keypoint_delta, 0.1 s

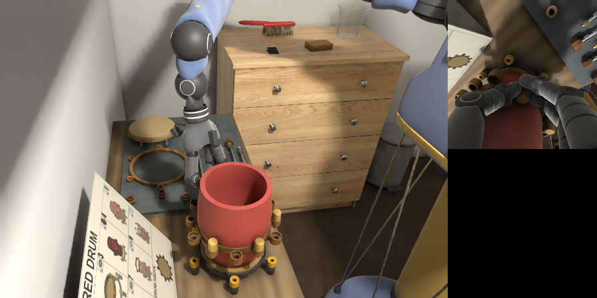R -25 629 716, 15 96 -24, 57 12 81, 3, tips 0 -13 176, 15 5 174, -15 20 179. Base. Camera 782, 2 58 81, 100 -3 0

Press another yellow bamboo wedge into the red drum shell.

R500498501497500495502501502t500498500i500502500m500502500 B500500500
